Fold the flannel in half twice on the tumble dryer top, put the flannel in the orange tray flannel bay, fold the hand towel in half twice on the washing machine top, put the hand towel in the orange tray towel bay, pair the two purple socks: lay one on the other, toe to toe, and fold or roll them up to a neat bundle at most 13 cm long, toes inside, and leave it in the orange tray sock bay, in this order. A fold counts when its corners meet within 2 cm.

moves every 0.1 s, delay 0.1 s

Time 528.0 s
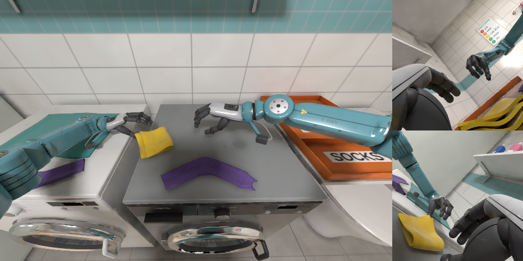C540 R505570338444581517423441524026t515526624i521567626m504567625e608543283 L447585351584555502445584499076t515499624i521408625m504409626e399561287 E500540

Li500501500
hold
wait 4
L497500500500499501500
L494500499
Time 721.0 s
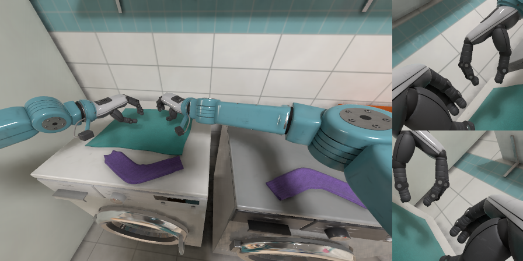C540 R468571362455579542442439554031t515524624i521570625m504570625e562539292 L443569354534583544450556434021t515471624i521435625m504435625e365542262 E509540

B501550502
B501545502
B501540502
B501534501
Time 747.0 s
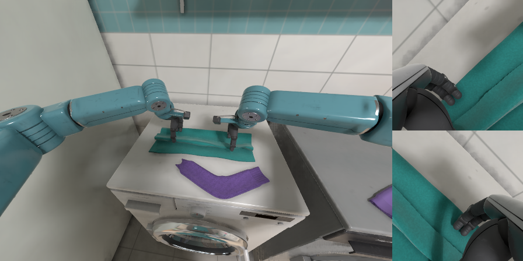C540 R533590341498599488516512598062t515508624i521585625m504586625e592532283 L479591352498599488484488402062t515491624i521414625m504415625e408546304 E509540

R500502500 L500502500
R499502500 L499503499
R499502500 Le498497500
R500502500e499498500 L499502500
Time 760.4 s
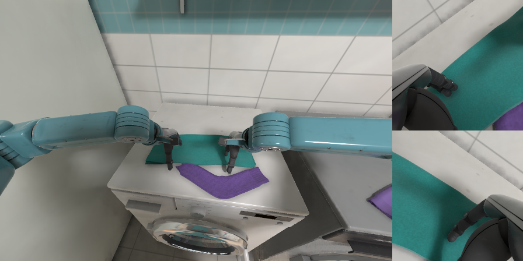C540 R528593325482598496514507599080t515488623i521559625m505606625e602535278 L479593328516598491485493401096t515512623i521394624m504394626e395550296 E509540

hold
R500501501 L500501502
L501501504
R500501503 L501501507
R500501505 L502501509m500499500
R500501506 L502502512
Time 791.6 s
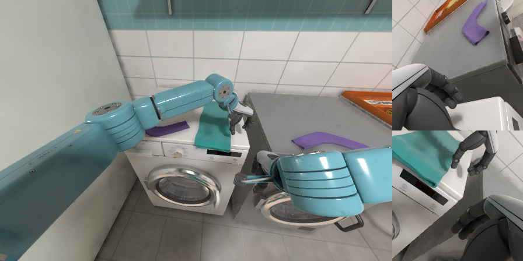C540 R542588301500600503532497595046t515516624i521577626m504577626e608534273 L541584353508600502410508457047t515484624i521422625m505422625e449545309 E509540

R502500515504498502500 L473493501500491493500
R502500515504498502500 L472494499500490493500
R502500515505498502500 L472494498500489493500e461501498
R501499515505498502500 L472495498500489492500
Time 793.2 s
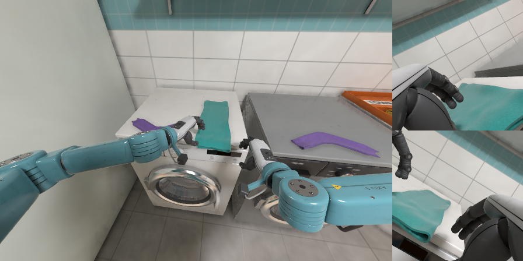C540 R538589324483580558516444582046t515516624i521577626m504577626e613550267 L500585342547577543472559424047t515484624i521422625m505422625e399575289 E509540

R484508503517494501500 L499515482514494493500
R483508503517495501500e488522507 L502516481514495494500
R484508503516495502500 L505515482513496495500
R485508502514495502500 L507513484511496495500e510524484
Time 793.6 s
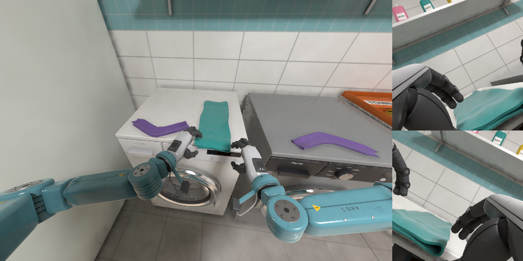C540 R531592325477564574511426567046t515516624i521577626m504577626e609559270 L500590334550563560485574435047t515484624i521422625m505422625e400589279 E509540

R488507501510497501500 L508510488508497496500
R492504501506498500500 L507507493506498498500
R496502501503499500500 L504503497
L501501499
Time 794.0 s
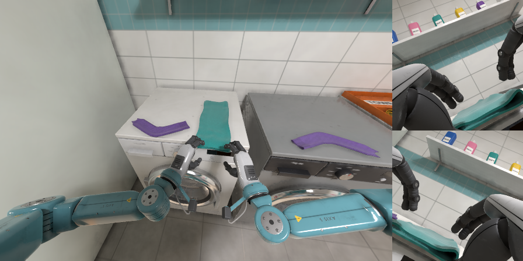C540 R527593326473553580509418557046t515516624i521577626m504577626e606564271 L503594330550553568491582443047t515484624i521422625m505422625e404594276 E509540

L500500500
hold
Rt500503500i500495500m500497500 Lt500497500i500502500m500502500
R500501500501499500500t500504499i500496499m500498499 L500501502502498501500t500495500i500504500m500504500
R501502501502498501500t501515498i500490498m500495499 L500503504503496502500i500504500m500504500
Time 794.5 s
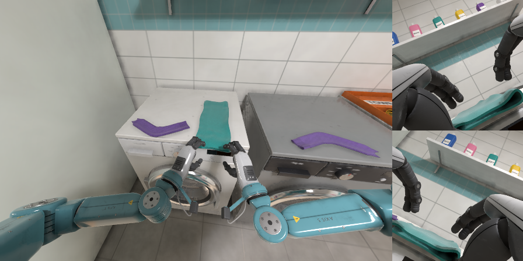C540 R526594326473553581509418557043t515517624i521575626m504576626e606564271 L503594330550553569491582443045t515483624i521423625m505423625e404594276 E509540

R501504503503497502500t500503500i500499500m500497500 L500505506505493503500t500496500i500504500m500504500
R502504505503496502500t501507499i500494499m500497499 L501507509506491504500t500497500i500504500m500504500
R502504505504495502500t500495501i500503501m500499501 L502507511507490505500t500497500i500504500m500504500
R502504505504495502500 L502506512507490505500t500497500i500504500
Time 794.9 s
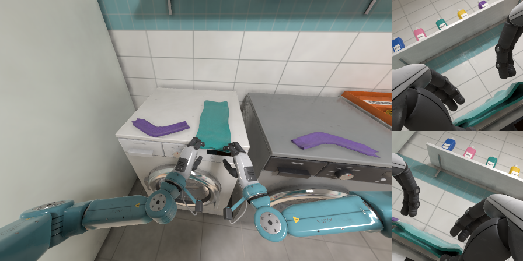C540 R527595328468549581508416553030t516525623i521569625m504572625e607564269 L503596334539550577492586449035t515478624i521428625m505429625e410598275 E509540

R501504504504496502500 L502504513506493503500i500501500m499500500
R502503504503496502500e501499500 L501504514504497502500t501489498i500507499m500503499
R502503505503496502500 L501502514503499501500t499500500i500501500m499500500
R501503505503496501500 L502501514t500493499i500505499m500503500
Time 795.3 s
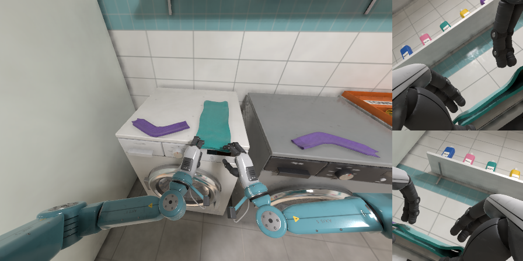C540 R527596330461543582508413549036t515521624i521572626m504572626e608564269 L503598340530545584492589455025t516472623i521433625m504431624e414599276 E509540

R501503504503497501500 L502501511501500499500t499504501i500497501m500500501
L501501507
R500500501 Lt500504501
L500500501
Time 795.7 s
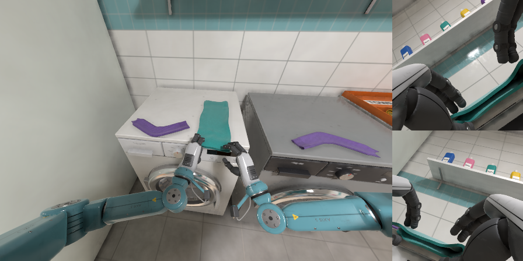C540 R527597331458540582507412547036t515521624i521572626m504572626e608564268 L504598344531543585493590456027t515474624i521432625m504432625e415599277 E509540

hold
hold
Lt508501500
Lt513502500
Lt513501500
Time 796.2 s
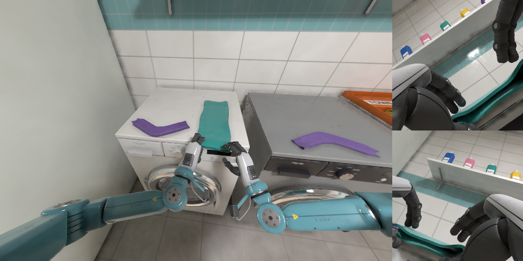C540 R527597331458540582507412547036t515521624i521572626m504572626e608564268 L504598344531544585493590456030t522476625i521431626m504432625e415599277 E509540

Lt510501500
hold
hold
hold
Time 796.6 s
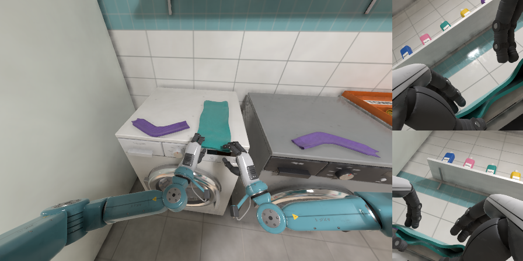C540 R527597331458540582507412547036t515521624i521572626m504572626e608564268 L504598344531544585493590456031t531477625i521431626m504432625e415599277 E509540

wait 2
L499502500501500500500
L498505499e498498501
L498506499
L499504501
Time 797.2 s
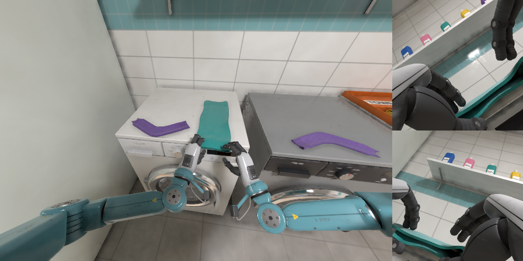C540 R527597331458540582507412547036t515521624i521572626m504572626e608564268 L503599344531543585493590457031t531477625i521431626m504431625e415599278 E509540

L501503504
L502501505
L500500500
hold
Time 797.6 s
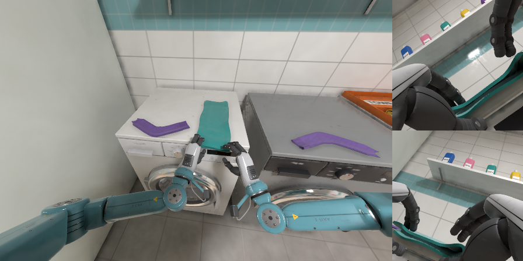C540 R527597331458540582507412547036t515521624i521572626m504572626e608564268 L503600345531543585493590457032t531477625i521431626m504430626e415599278 E509540

hold
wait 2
Lt494499500
hold
hold
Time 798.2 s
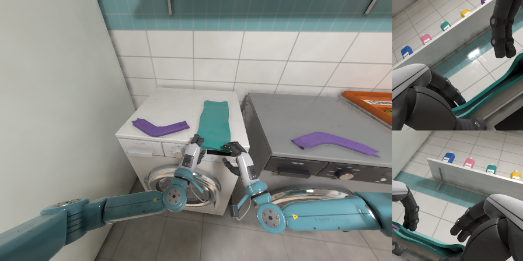C540 R527597331458540582507412547036t515521624i521572626m504572626e608564268 L503600344531543585493590457031t527476625i521431626m504430626e415599278 E509540

hold
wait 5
L500499500
L500497501
L500496503
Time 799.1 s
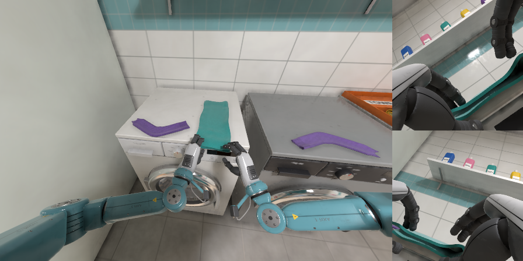C540 R527597331458540582507412547036t515521624i521572626m504572626e608564268 L503599344531543585493590457030t526476625i521431626m504431626e415599278 E509540

L501496504
hold
hold
hold
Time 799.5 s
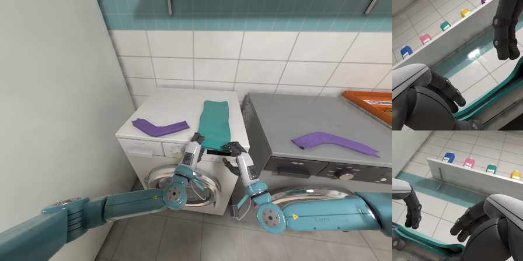C540 R527597331458540582507412547036t515521624i521572626m504572626e608564268 L504598345531543585493590457030t526476625i521431626m504431625e415598278 E509540

Lt500496500i500503500m500504500
Lt500487500i501508500m500509501
hold
Li500508500m500510499
Li499508499
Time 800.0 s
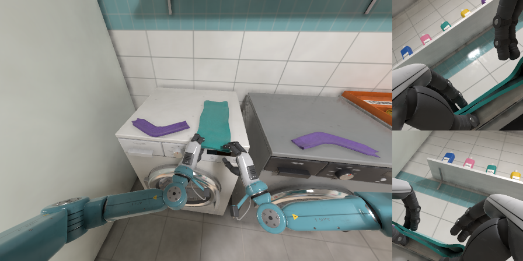C540 R527597331458540582507412547036t515521624i521572626m504572626e608564269 L504598345531543585493590457011t526464625i522438626m504438627e415598278 E509540

hold
hold
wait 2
L500500500
L500498500499500501500
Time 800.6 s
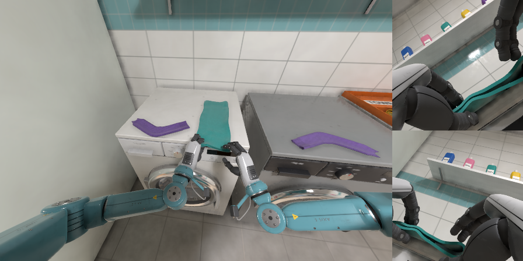C540 R527597331458540582507412547036t515521624i521572626m504572626e608564269 L504597345531542585493590457009t526465625i521441626m504441626e415598278 E509540

L500497499498501501500
L500497499
hold
L500499500i500502500
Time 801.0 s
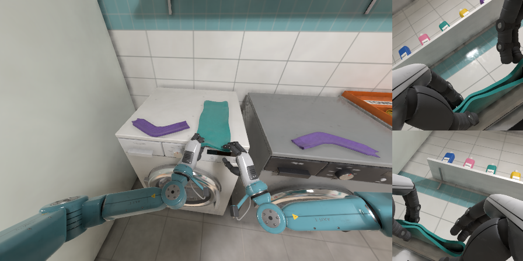C540 R527597331458540582507412547036t515521624i521572626m504572626e608564268 L504596345531544584492589456007t526465625i521442626m504443626e415598279 E509540

hold
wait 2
Lt499497500i500503499m500502500
hold
hold
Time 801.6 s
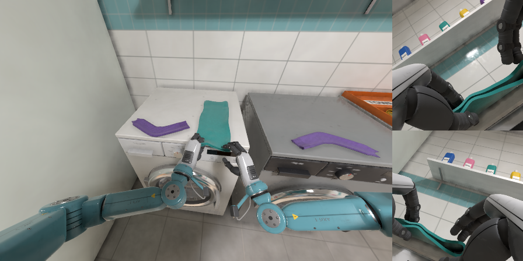C540 R527597331458540582507412547036t515521624i521572626m504572626e608564268 L504596345531544584492589456006t525465625i521443626m504444626e415598279 E509540

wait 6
Li499508496m500508494
hold
Li500508496
Li500508497
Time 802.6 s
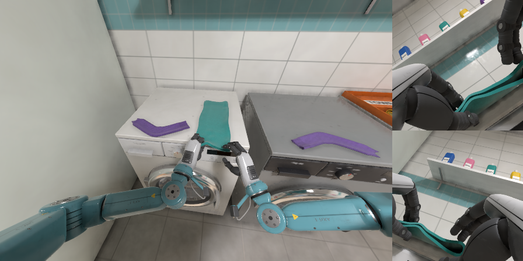C540 R527597331458540582507412547036t515521624i521572626m504572626e608564268 L504596345531544584492589456004t525466626i521446624m504448622e415598279 E509540

Li500507497
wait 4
Lt490494498
hold
hold
hold
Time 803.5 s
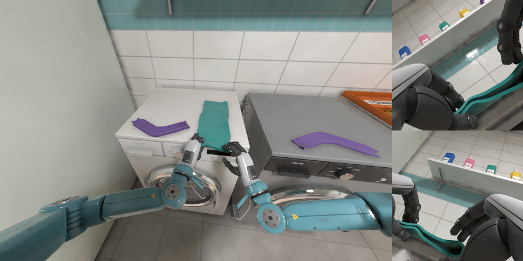C540 R527597331458540582507412547036t515521624i521572626m504572626e608564268 L504596345531544584492589456004t520467626i521448623m504449622e415598279 E509540

hold
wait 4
R500497500
R500494500 L500500500
R500491501499500500500 L500499500500499499500
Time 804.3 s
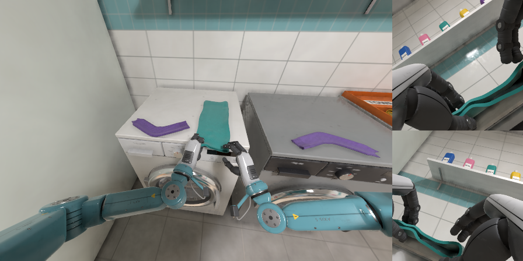C540 R527595331458540582507412547036t515521624i521572626m504572626e608564268 L504596345531544584492589456004t519468626i521448623m504449622e415598279 E509540

R500488501 L500498499
R500486501499500501500
R499485501499500501500 L500498499
R500485501499500500500e503489501 L500498499
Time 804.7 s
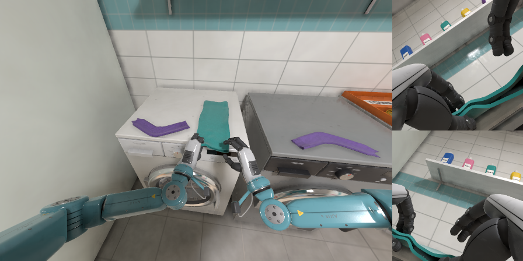C540 R527590332458541581508413548036t515521624i521572626m504572626e609561268 L504595345531544584493589456004t519468626i521448623m504449621e415598279 E509540

R500486500499500500500 L500498499501500500500
R501489501499500500500 L500499499
R500493501 L500499499
hold
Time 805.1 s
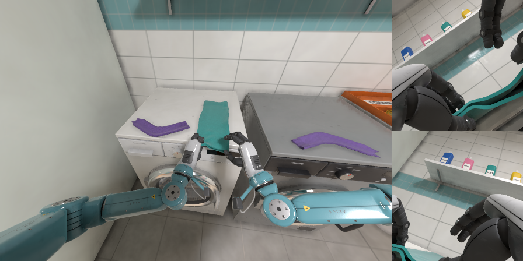C540 R527585332458542580508413549036t515521624i521572626m504572626e611558268 L504595344531543585493590457004t518468626i521448623m504450621e415598279 E509540

hold
hold
R501502499
R501504498
R501506497501500500500
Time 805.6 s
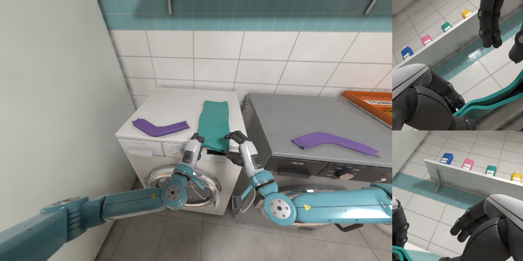C540 R527586332458542580508413549036t515521624i521572626m504572626e611558268 L504595344531543585493590457004t518468626i521448623m504450621e415598279 E509540

R501507497502500500500
R501509498502500500500
R500510500
R499509501501500500500
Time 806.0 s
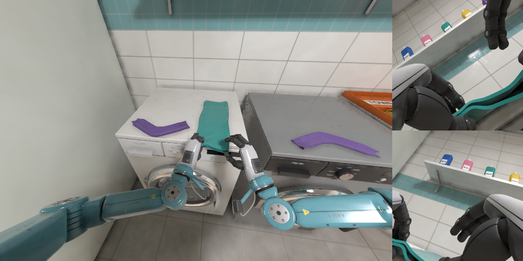C540 R528589331458540581508412547036t515521624i521572626m504572626e610561267 L504595344531543585493590457004t518468626i521448623m504450621e415598279 E509540

R499508502e495503504
R499507504
R498503506
R498501506
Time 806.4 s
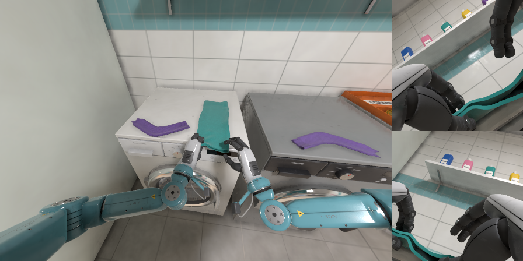C540 R527592332458539582508412547036t515521624i521572626m504572626e608562269 L504594344531543585493590457004t518468626i521448623m504450621e415598278 E509540

R499500504
hold
R500500501
hold
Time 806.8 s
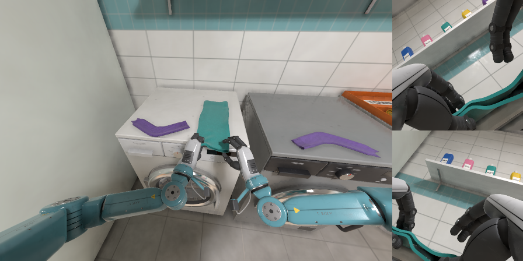C540 R527592333458539581508412547036t515521624i521572626m504572626e608562269 L504594344531543585493590457004t518468626i521448623m504450621e415598279 E509540

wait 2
R500500501
hold
R501499503
R501499505
